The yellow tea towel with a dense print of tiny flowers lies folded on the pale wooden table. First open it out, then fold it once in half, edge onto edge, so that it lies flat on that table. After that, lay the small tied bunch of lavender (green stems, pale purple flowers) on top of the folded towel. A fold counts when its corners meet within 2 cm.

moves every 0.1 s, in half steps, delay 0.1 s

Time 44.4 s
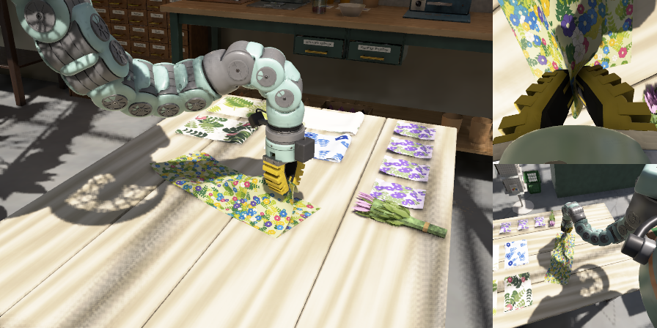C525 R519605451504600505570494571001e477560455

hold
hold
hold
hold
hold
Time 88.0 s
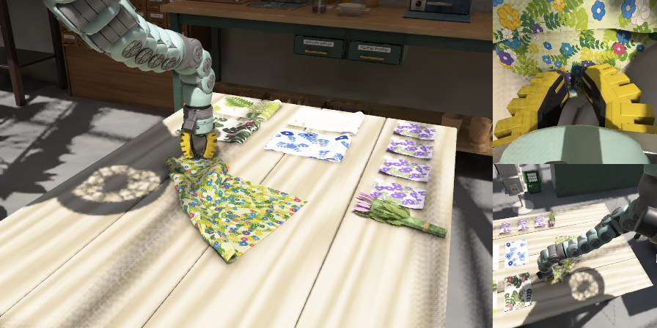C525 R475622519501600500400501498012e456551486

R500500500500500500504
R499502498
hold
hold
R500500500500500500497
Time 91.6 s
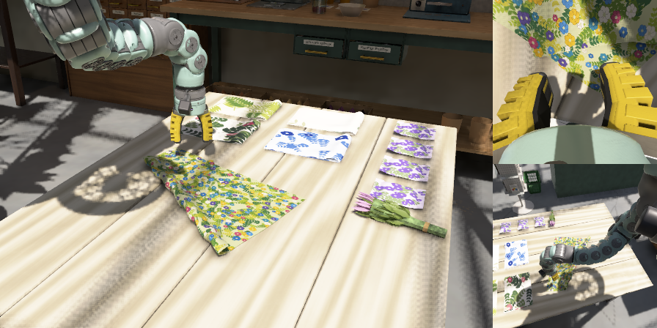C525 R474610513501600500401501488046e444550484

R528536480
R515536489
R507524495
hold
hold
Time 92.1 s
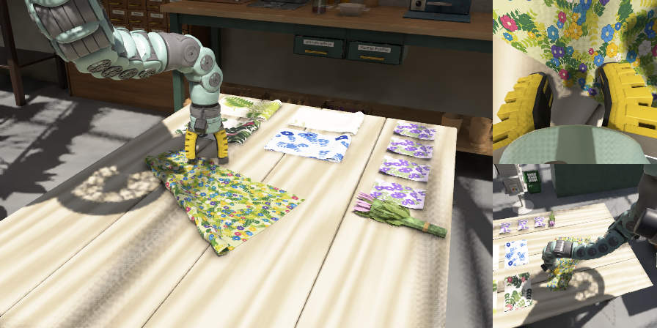C525 R480617508501600500401501488046e449554482

hold
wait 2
R499502498
R500506496
R500510496
R501510497
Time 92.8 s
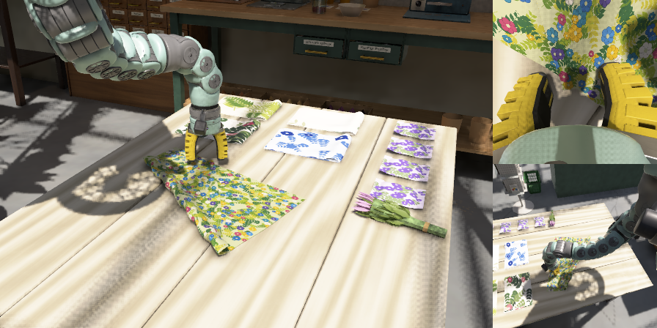C525 R479618508501600500401501489046e449554481

R502510499
R503510501
R500512500
R498512501
R498512501
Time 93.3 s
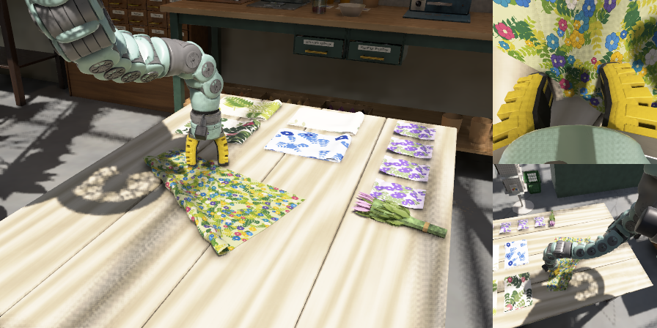C525 R480621508502600500401502489046e450556480

R500500500
hold
hold
hold
hold
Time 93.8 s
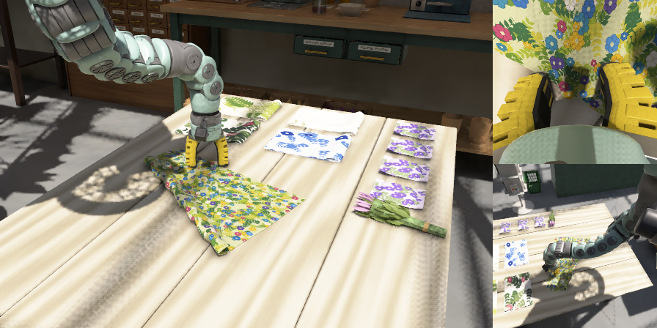C525 R480621508501600500401501489046e450555480

hold
hold
R499502503
hold
hold
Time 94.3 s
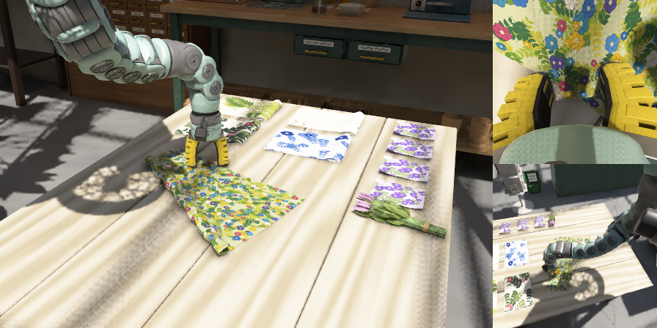C525 R480621508501600500401501488046e451555481

hold
hold
R497502499
R496502500500500500460
R491504499
R488502498
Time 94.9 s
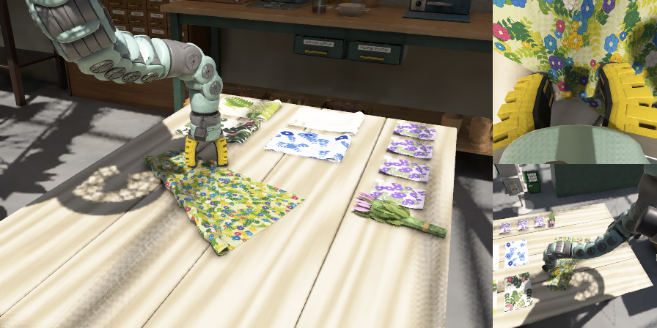C525 R479621508501600500401501489046e450556481

R486502497
R486502497
R488502496
R490502498
R492502497
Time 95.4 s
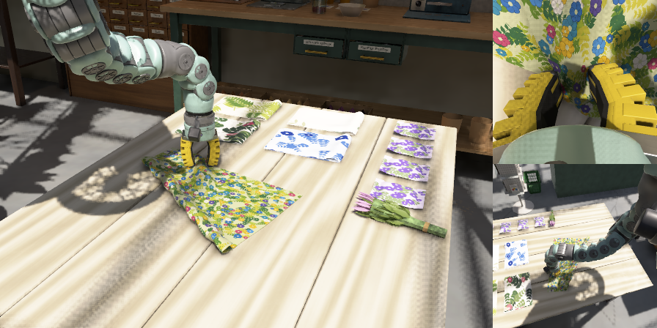C525 R475621508501600500401501488015e446556481

R492502497
R493502499
R494502500
R497500499
R497498499500500500497
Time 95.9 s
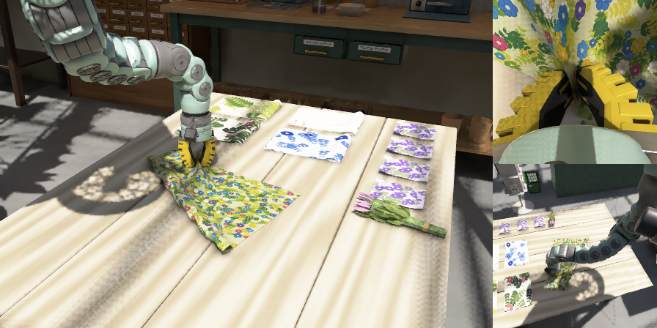C525 R474622507501600500401501488006e444556481

R500498500
R500496500
R502494499
hold
R502496499
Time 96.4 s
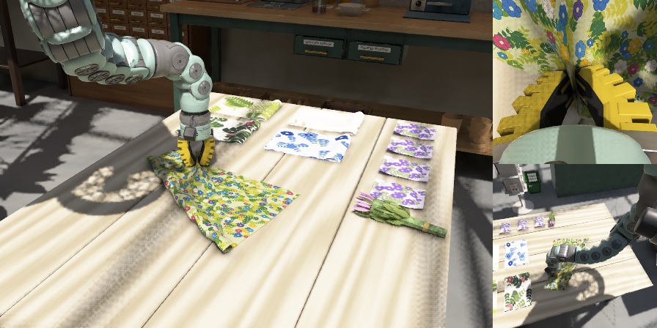C525 R474621507501600500401501488003e443556481

R502496499
R500496500
hold
hold
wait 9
R500490500
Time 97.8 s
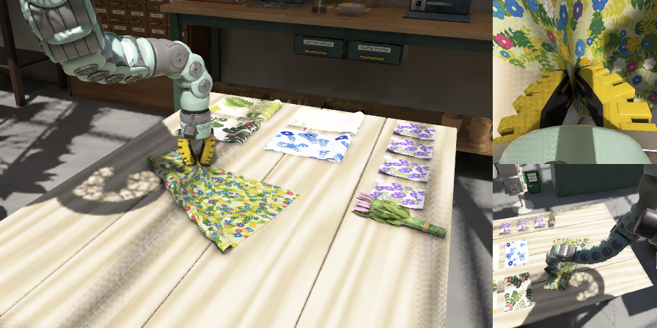C525 R474620507501600500401501488003e443556481

R500478500
R500470500
R500472500
R503482501
R500494500
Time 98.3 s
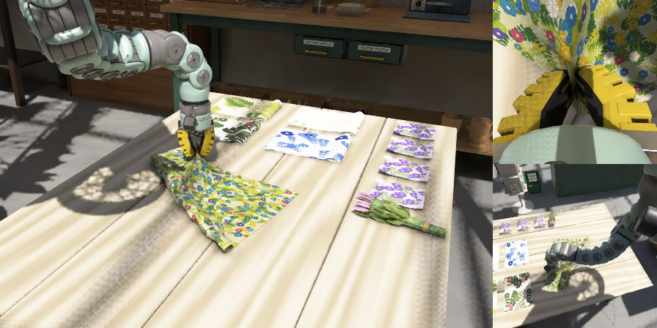C525 R474614507501600501401501488003e441553482

hold
hold
hold
hold
hold
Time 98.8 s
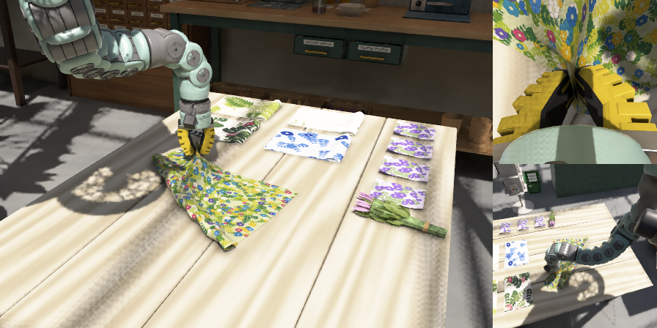C525 R474614507501600500401501488003e441553482

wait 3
R500512500499500503500
R501526502
R501530502
R498524501
R498514501501500502500
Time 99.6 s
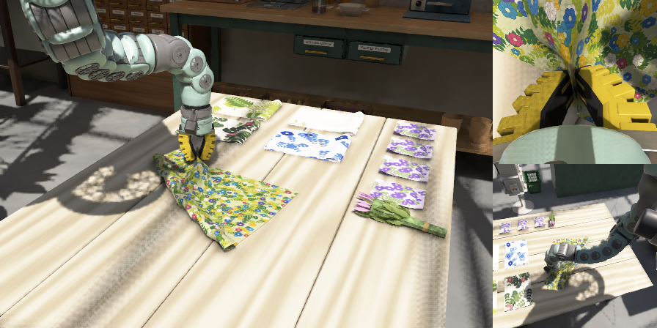C525 R474619507500600499401500488003e444555481

hold
hold
hold
hold
hold
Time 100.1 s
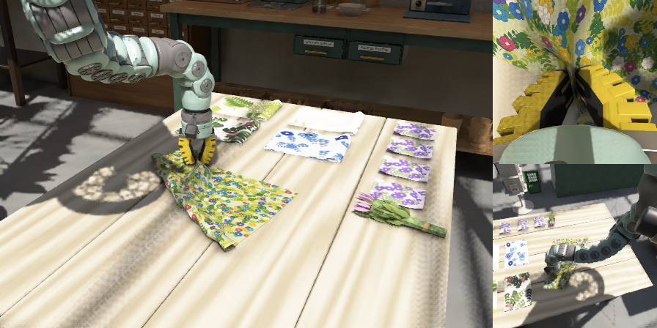C525 R474620507499600500401499489003e444555481

hold
hold
hold
R500502500
R500506500
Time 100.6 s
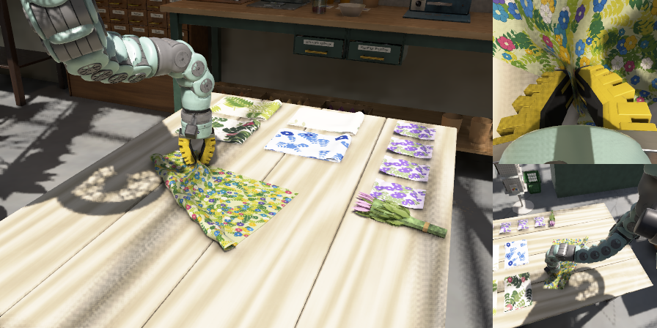C525 R474620507499600500401499488003e444555481

R500508500
R498508501
R498506501
R498506501
R500508500
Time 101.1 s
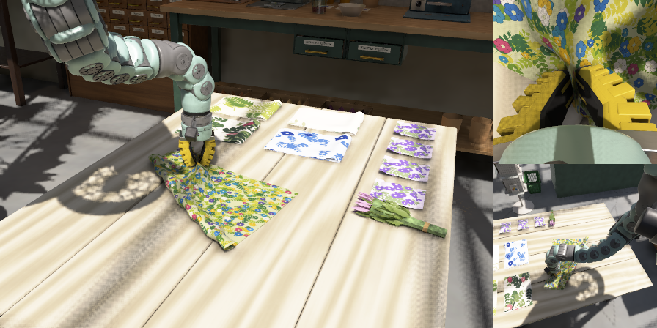C525 R474622507499600500401499489003e445556481

R500500500
R499498498
hold
hold
hold
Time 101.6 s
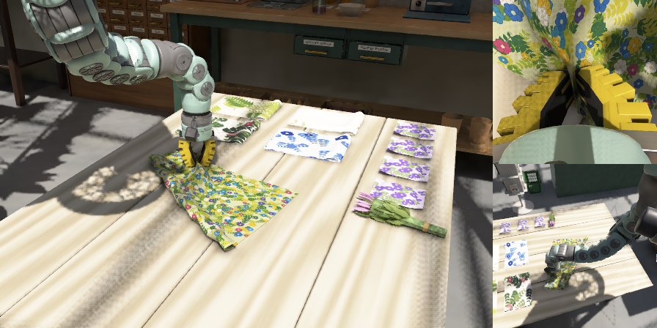C525 R474622507499600500401499489003e445556481

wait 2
R500502500
R500504500500500500512
R504504500
R509504501500500500521
R513502501
R511502500500500500514
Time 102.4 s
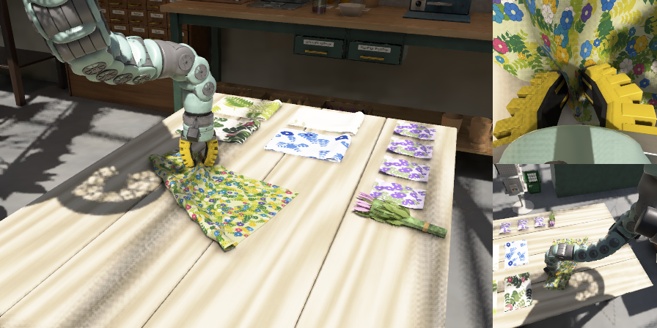C525 R476622508499600499401499488027e447556481

R511504500
R511504500500502500507
R513502501
R511502500500500500508
R511504500
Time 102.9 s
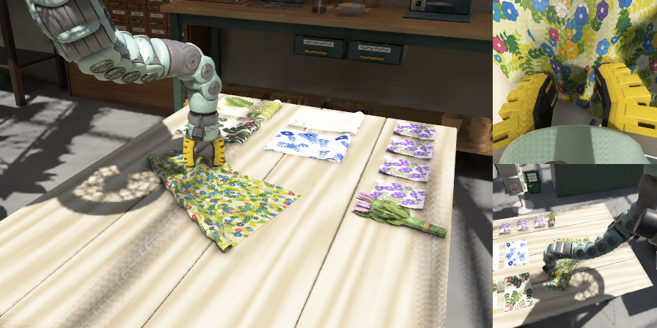C525 R478622508499600499401499489048e451555481

R512504502502500499511
R513504501
R515504500
R513504501
R509502501
